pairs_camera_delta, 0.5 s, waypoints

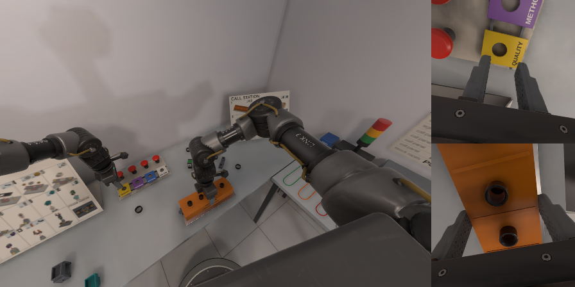R -41 236 680, 0 70 71, 52 61 -60, 79. L -461 189 700, 0 70 71, 57 59 -58, 31. Base. Camera 1461, 0 -70 -71

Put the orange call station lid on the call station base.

R: position x=+0 y=+0 z=-1 rotation rx=+0.0 ry=+0.0 rz=+0.1 grip=+13 | L: position x=+0 y=+0 z=-1 grip=+41 | base forward=+0 left=+0 turn_left=+0.0
